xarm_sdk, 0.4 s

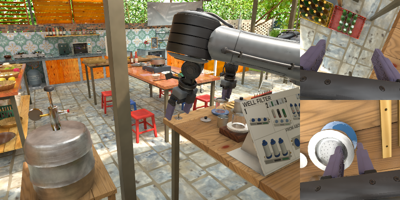R 538 -548 913, 12 -6 -99, -46 -89 0, 28. L 526 118 1028, 33 -8 -94, -25 -97 0, 94. Base. Camera 127 821 1354, 58 -75 -32, -80 -60 -3
right.set_servo_cartesian([538.2, -548.5, 913.5, 179.9, -7.5, -27.3])
right.set_gripper_position(255)
left.set_servo_cartesian([526.1, 118.2, 1028.4, -179.9, -19.9, -14.7])
left.set_gripper_position(850)
base.move(0.0, 0.0, 0.0)

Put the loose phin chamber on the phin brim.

right.set_servo_cartesian([530.3, -524.1, 944.9, 180.7, -8.7, -20.7])
right.set_gripper_position(617)
left.set_servo_cartesian([526.1, 117.9, 1028.4, -179.9, -19.9, -14.7])
base.move(-0.1, 0.3, 0.0)
